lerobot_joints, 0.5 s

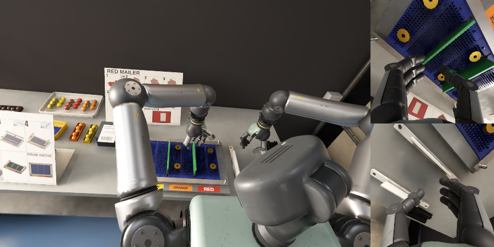R joints 125 34 -122 104 -69 24 112, 539 -192 99, 3 3 -100, 71 71 5, 31, tips 0 -25 145, 23 23 147, 0 24 146, -23 24 147. L joints 120 19 -117 98 -69 25 119, 544 84 90, 3 -3 -100, -68 73 -4, 31, tips 0 25 145, 23 -23 146, 0 -24 146, -23 -24 146. Torso joints 669. Base. Camera -83 214 806, 73 -9 -68, -2 -99 11
{"right_j1.pos": 125.3, "right_j2.pos": 33.7, "right_j3.pos": -122.5, "right_j4.pos": 104.3, "right_j5.pos": -69.2, "right_j6.pos": 23.9, "right_j7.pos": 112.4, "right_grip.pos": 25, "right_thumb_x.pos": 0.0, "right_thumb_y.pos": -25.4, "right_thumb_z.pos": 144.7, "right_index_x.pos": 23.0, "right_index_y.pos": 23.4, "right_index_z.pos": 146.9, "right_middle_x.pos": 0.0, "right_middle_y.pos": 23.7, "right_middle_z.pos": 146.3, "right_ring_x.pos": -23.0, "right_ring_y.pos": 23.6, "right_ring_z.pos": 146.7, "left_j1.pos": 120.1, "left_j2.pos": 19.4, "left_j3.pos": -116.5, "left_j4.pos": 97.5, "left_j5.pos": -68.6, "left_j6.pos": 24.8, "left_j7.pos": 119.5, "left_grip.pos": 25, "left_thumb_x.pos": 0.0, "left_thumb_y.pos": 25.2, "left_thumb_z.pos": 144.5, "left_index_x.pos": 23.0, "left_index_y.pos": -23.5, "left_index_z.pos": 146.4, "left_middle_x.pos": 0.0, "left_middle_y.pos": -23.5, "left_middle_z.pos": 146.4, "left_ring_x.pos": -23.0, "left_ring_y.pos": -23.8, "left_ring_z.pos": 146.5, "t1.pos": 668.7, "forward.pos": 0.0, "left.pos": 0.0, "turn_left.pos": 0.0}

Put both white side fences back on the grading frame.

{"right_j1.pos": 132.4, "right_j2.pos": 47.1, "right_j3.pos": -128.9, "right_j4.pos": 114.3, "right_j5.pos": -70.5, "right_j6.pos": 22.9, "right_j7.pos": 80.3, "right_grip.pos": 25, "right_thumb_x.pos": 0.0, "right_thumb_y.pos": -26.0, "right_thumb_z.pos": 145.1, "right_index_x.pos": 23.0, "right_index_y.pos": 23.3, "right_index_z.pos": 146.8, "right_middle_x.pos": 0.0, "right_middle_y.pos": 23.8, "right_middle_z.pos": 146.2, "right_ring_x.pos": -23.0, "right_ring_y.pos": 23.7, "right_ring_z.pos": 146.6, "left_j1.pos": 119.6, "left_j2.pos": 6.2, "left_j3.pos": -111.8, "left_j4.pos": 95.4, "left_j5.pos": -66.3, "left_j6.pos": 26.7, "left_j7.pos": 110.4, "left_grip.pos": 25, "left_thumb_x.pos": 0.0, "left_thumb_y.pos": 24.7, "left_thumb_z.pos": 144.4, "left_index_x.pos": 23.0, "left_index_y.pos": -23.3, "left_index_z.pos": 146.3, "left_middle_x.pos": 0.0, "left_middle_y.pos": -23.4, "left_middle_z.pos": 146.3, "left_ring_x.pos": -23.0, "left_ring_y.pos": -23.2, "left_ring_z.pos": 146.4, "t1.pos": 668.7, "forward.pos": -0.1, "left.pos": 0.0, "turn_left.pos": 0.0}
